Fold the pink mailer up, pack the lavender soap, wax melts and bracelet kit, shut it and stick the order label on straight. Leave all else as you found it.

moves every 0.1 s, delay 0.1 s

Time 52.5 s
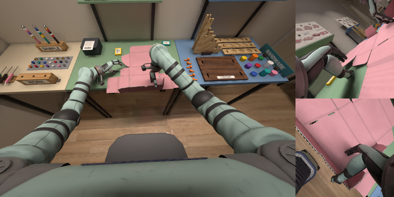C563 R509625342512583445482556581081t513494603i518589604m503590606e559594297 L449628378553572544444569454040t513487604i518435605m504435606e414601279

R501509500 L507499503
R501509499 L509501502t499509500
R501509498 L509502502t500506500
L508502502t501504500
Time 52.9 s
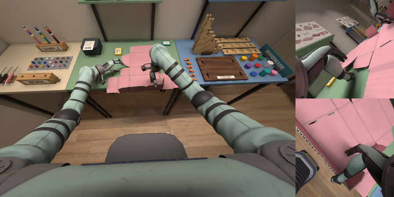C563 R509626342512583446482555581081t513493603i518589604m503588605e559595297 L451627379552573545444569453045t511492604i518435605m504435606e415602280

Rm500520495 L508500502t502503500
R502508498 L507498501t502501501
R502508498m500521494 L505496500t503500501
Rm500522494 L505494500t502498501
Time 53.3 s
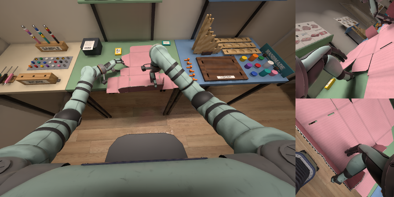C563 R509626342512583446482555581081t513493603i518589604m503587605e559595296 L454627379552573544444569453047t511494604i518435605m504435606e416602279

L507493499t503496500
Rm501523494 L509492497t503493500
Rm501524494 L510492496t505491500
Rm501524493 L510492496t504491500
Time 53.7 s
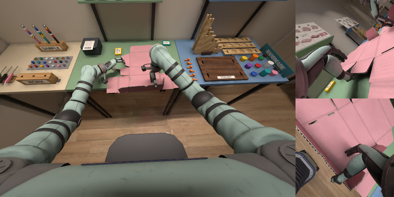C563 R509626342512583446482555581081t513493603i518589604m503587605e559595296 L457624377553572545445569453044t512491604i518435605m504435606e415603277

Rm501525493 L508494497t503493500
Lt502494500
hold
Rm501525493
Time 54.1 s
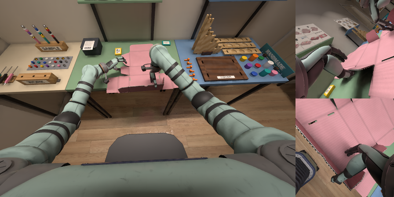C563 R509626342512583446482555581081t513494603i518589604m503587605e559595296 L459622377553572545445569453038t514485604i518435605m504435606e415603277

Lt501498500
Rm501526492 Lt501499500
hold
Lt501500500
Lt500501500
hold
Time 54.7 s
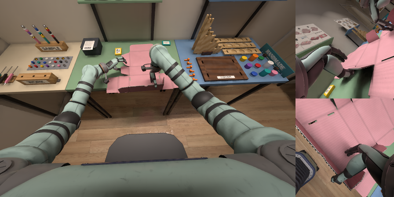C563 R509626342512583446482555581081t513494603i518589604m504587605e559595296 L459622377553572545445569453038t514486605i518435605m504435606e415603277

hold
Rt499501500m500527492
Rm500527491 Lt499500500
hold
hold
